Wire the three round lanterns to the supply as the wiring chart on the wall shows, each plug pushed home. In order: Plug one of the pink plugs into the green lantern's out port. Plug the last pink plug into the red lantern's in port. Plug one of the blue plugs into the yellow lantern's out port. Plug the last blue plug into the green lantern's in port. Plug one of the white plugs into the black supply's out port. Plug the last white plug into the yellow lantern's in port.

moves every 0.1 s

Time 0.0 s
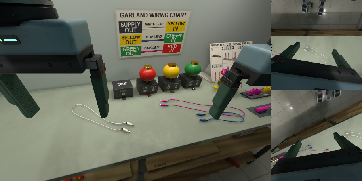C535 R554543288500600500400500499110e620524270 L472534281500600500400500499110e404516282

hold
B500499500
B501497501
B503494502
B504490503
B505487504
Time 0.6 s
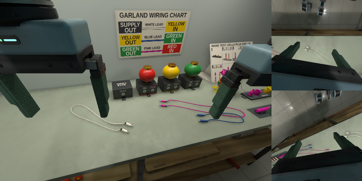C535 R554542288500600500400500499110e621524271 L472534281500600500400500499110e405516282

B506484504
B508482505
B509479506
B510476507
B511474508
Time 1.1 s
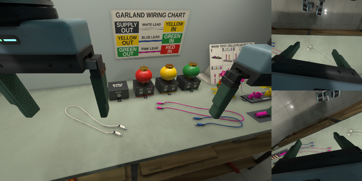C535 R554543288500600500400500499110e620524270 L472534281500600500400500499110e404516282

B511472509
B512470509
B513468509
B514466510
B515464511
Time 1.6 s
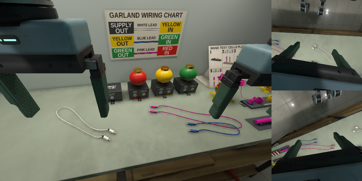C535 R554543288500600500400500499110e620524270 L472534281500600500400500499110e404516282

B516463511
B516462511
B516462511
B516461511
B516461512
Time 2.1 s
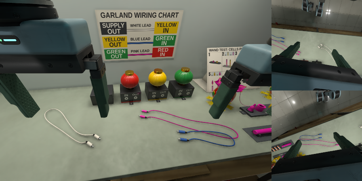C535 R554543288500600500400500499110e620524270 L472534281500600500400500499110e404516282

B516461512
B516461511
B516462511
B516463511
B515464511
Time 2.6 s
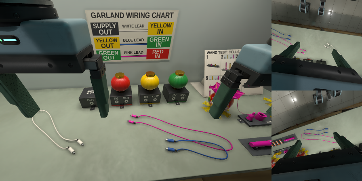C535 R554543288500600500400500499110e620524270 L472534281500600500400500499110e404516282

B514465510
B514466510
B513468510
B512470509
B512472508
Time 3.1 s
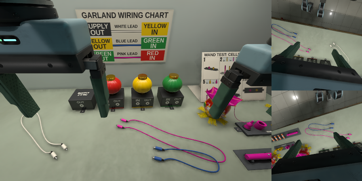C535 R554543288500600500400500499110e620524270 L472534281500600500400500499110e404516282

B511474507
B509477507
B508480506
B507482505
B506485504
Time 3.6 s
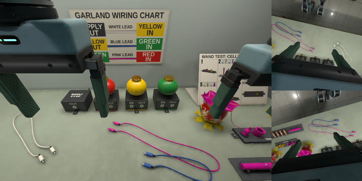C535 R554543288500600500400500499110e620524270 L472534281500600500400500499110e404516282

B505488504
B504491503
B503494502
hold
hold
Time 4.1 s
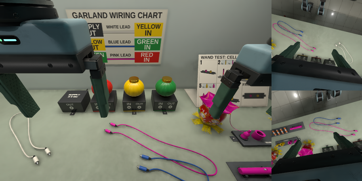C535 R554543288500600500400500499110e620524270 L472534281500600500400500499110e404516282

hold
R494504503501498500497e497496501
R487509508502495500489e495492502
R476517515505490500500e491488504
R467524522507487501490e485487508
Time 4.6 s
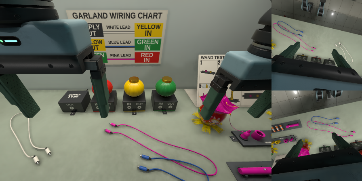C535 R548547292500600504400500491099e618521271 L472535281500600500400500499110e404516282

R461527526507485502500e479495516
R457528528508483502491e474504523
R455530528508482502500e473511525
R454530527508482503490e472515524
R454531526508483504500e472517522
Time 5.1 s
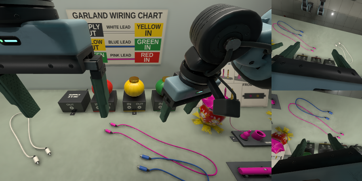C535 R528561304495599515407501464073e604523283 L472535281500600500400500499110e404516282

R454532525508483505491e473519520
R454532526508482505500
R454532526508482506490
R453532525507482506500
R453531524507483506490
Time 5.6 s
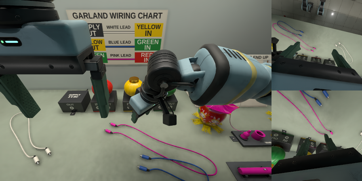C535 R501580319478595524426500433051e588535292 L472535281500600500400500499110e404516282

R452532524507483507500
R453532525506483507492
R455529524505484507500
R459524522504485507497
R470517516503489505500
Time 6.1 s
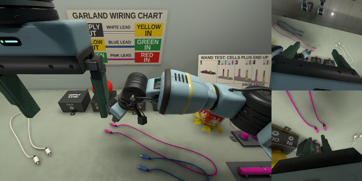C535 R478595330462589524447500415030e572549296 L472535281500600500400500499110e404516282

R481511510502493504500
R491506505
R498502502501499501500
hold
hold
